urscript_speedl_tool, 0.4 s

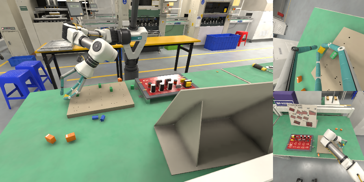R -353 371 568, -68 71 -19, 68 71 19, 21, tips 0 -11 199, 18 8 202, -18 8 202. Base. Camera 398, 0 53 85, 100 0 0

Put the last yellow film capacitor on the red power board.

speedl(in_tool([-0.001, 0.010, -0.010, -0.81, -0.01, 0.01]), a=5)
rq_move(247)
set_thumb([0.000, 0.000, 0.000])
set_index([0.000, 0.000, 0.000])
set_middle([0.000, 0.000, 0.000])
set_base([0.000, 0.000, 0.000])
